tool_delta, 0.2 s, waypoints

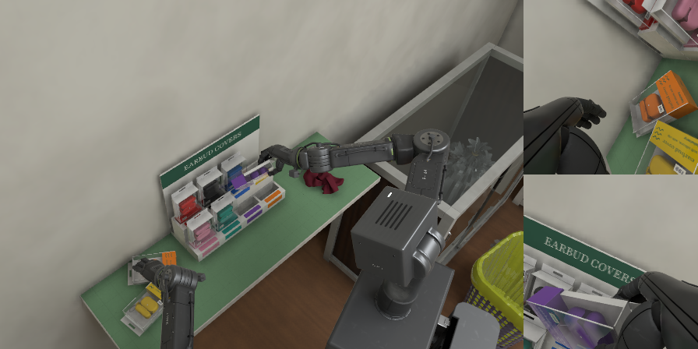R 40 1094 957, -48 88 2, -60 -34 72, 27, tips 7 16 104, 18 56 106, 4 56 106, -11 54 102, -23 55 92. L -267 1214 628, -30 95 -7, 55 11 -83, 81, tips 13 19 99, 17 -98 99, 4 -98 100, -10 -99 97, -24 -96 80. Base. Camera 2207, 2 76 65, 100 -3 0

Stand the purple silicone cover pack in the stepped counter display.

R518482483510498492485t505525494i500488496m500492497r501495499l500501500 L506510491505491512500t501500500i500500500m500499500r500500500l500500500 B500500500
